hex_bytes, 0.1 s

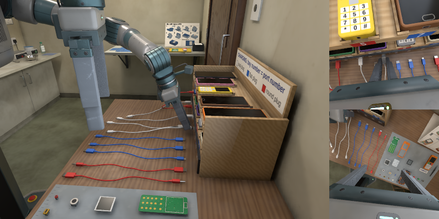R -124 163 346, 0 100 0, 18 0 -98, 128. L 80 381 632, 40 92 -3, -8 0 -100, 15. Camera 416, 0 45 89, 100 0 0

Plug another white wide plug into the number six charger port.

8008008008008008000008057F5803800800800FFF
